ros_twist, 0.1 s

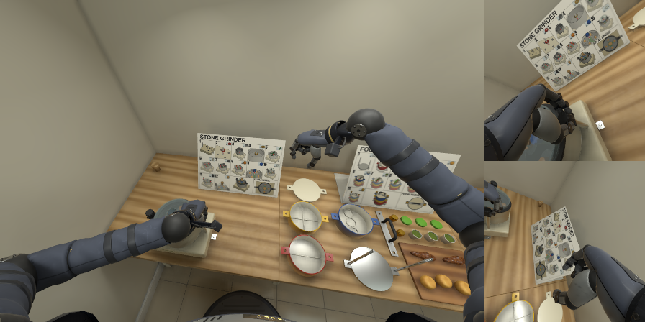R 531 -200 377, 0 0 -100, 70 71 0, 27, tips 14 18 124, 15 75 126, 6 44 74, -10 40 66, -22 39 60. L 411 150 174, 0 0 -100, -100 5 0, 17, tips 16 -29 124, 24 -58 125, 6 -63 125, -11 -42 56, -22 -42 51. Base. Head 0 49. Camera 128 0 830, 66 0 -75, 0 -100 0

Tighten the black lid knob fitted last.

right_twist: {linear: {x: 0.000, y: 0.000, z: 0.000}, angular: {x: 0.00, y: 0.00, z: 0.00}}
right_gripper: {position: 0.027}
right_thumb: {thumb_x: 0.000, thumb_y: 0.000, thumb_z: 0.000}
right_index: {index_x: 0.000, index_y: 0.000, index_z: 0.000}
right_middle: {middle_x: 0.000, middle_y: 0.000, middle_z: 0.000}
right_ring: {ring_x: 0.000, ring_y: 0.000, ring_z: 0.000}
right_little: {little_x: 0.000, little_y: 0.000, little_z: 0.000}
left_twist: {linear: {x: 0.000, y: 0.000, z: -0.003}, angular: {x: 0.01, y: 0.04, z: -0.19}}
left_gripper: {position: 0.002}
left_thumb: {thumb_x: 0.000, thumb_y: 0.000, thumb_z: 0.000}
left_index: {index_x: 0.000, index_y: 0.000, index_z: 0.000}
left_middle: {middle_x: 0.000, middle_y: 0.000, middle_z: 0.000}
left_ring: {ring_x: 0.000, ring_y: 0.000, ring_z: 0.000}
left_little: {little_x: 0.000, little_y: 0.000, little_z: 0.000}
cmd_vel: {linear: {x: 0.000, y: 0.000}, angular: {z: 0.00}}
head: {pan: 0.00, tilt: 0.00}
